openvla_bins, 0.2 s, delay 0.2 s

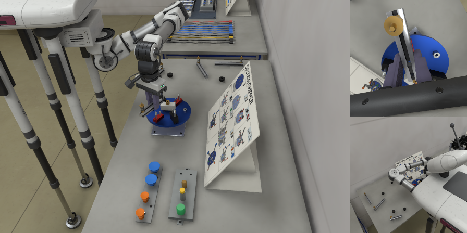R -83 -45 1096, 6 77 64, -79 -36 50, 20. Base. Camera 820, -5 -77 -63

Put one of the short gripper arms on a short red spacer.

129 132 131 128 128 128 0 128 128 128
